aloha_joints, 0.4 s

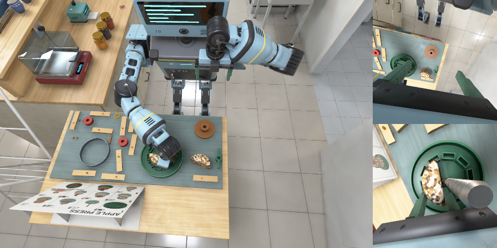R joints 127 4 -107 56 100 -95 -32, 608 -88 89, -3 -26 -97, -99 15 -1, 41. L joints 151 29 -71 101 131 -116 87, 344 123 396, 0 0 -100, 0 100 0, 110. Torso joints 409. Base. Camera 893 87 1051, -45 -7 -89, -8 100 -4
[2.641, 0.512, -1.233, 1.760, 2.285, -2.016, 1.514, 1.00, 2.210, 0.068, -1.873, 0.972, 1.738, -1.656, -0.562, 0.37, 0.409, 0.000, 0.000, 0.000]

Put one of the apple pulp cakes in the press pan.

[2.641, 0.512, -1.233, 1.760, 2.285, -2.016, 1.513, 1.00, 2.209, 0.070, -1.872, 0.977, 1.737, -1.656, -0.559, 0.51, 0.409, 0.000, 0.000, 0.000]
